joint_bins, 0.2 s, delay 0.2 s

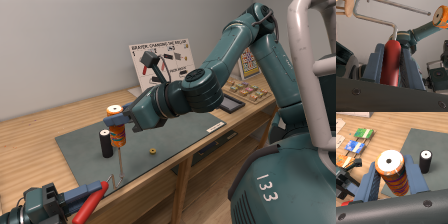R joints 135 14 -101 119 -114 71 101, 439 54 1057, 84 23 -50, 27 -96 0, 35. L joints 48 47 -48 83 153 -90 5, 418 147 904, -41 -91 3, 3 1 100, 24. Torso joints 255. Base. Camera 160 284 1301, 44 -72 -54, -82 -56 7

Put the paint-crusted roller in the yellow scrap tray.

128 147 123 125 153 128 76 54 128 128 128 128 128 128 128 20 128 128 128 128
